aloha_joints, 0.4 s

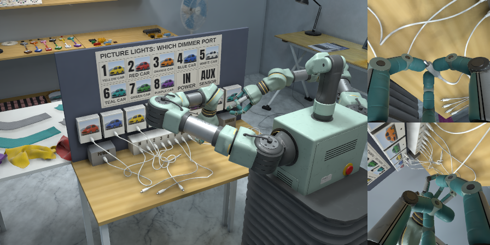R joints 101 44 -96 121 -109 37 73, 503 -6 219, 35 76 -54, -91 14 -39, 31, tips 0 28 103, 18 11 147, -18 10 147. L joints 105 39 -101 120 -121 95 43, 465 154 117, 20 -2 -98, 97 -15 20, 13, tips 0 15 132, 12 -7 132, -12 -7 132. Torso joints 280. Base. Camera -650 927 924, 76 -46 -47, -51 -86 0
[1.841, 0.686, -1.765, 2.098, -2.104, 1.667, 0.759, 0.09, 0.000, 0.015, 0.132, 0.012, -0.007, 0.132, -0.012, -0.007, 0.132, 1.768, 0.767, -1.678, 2.103, -1.899, 0.642, 1.280, 0.22, 0.000, 0.028, 0.103, 0.018, 0.011, 0.147, -0.018, 0.010, 0.147, 0.280, 0.000, 0.000, 0.000]

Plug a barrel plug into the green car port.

[1.852, 0.759, -1.742, 2.111, -2.107, 1.540, 0.514, 0.00, 0.000, 0.012, 0.130, 0.010, -0.003, 0.130, -0.012, -0.005, 0.131, 1.719, 0.710, -1.651, 2.086, -1.980, 0.617, 1.357, 0.22, 0.000, 0.029, 0.102, 0.018, 0.011, 0.147, -0.018, 0.011, 0.146, 0.280, 0.000, 0.000, 0.000]
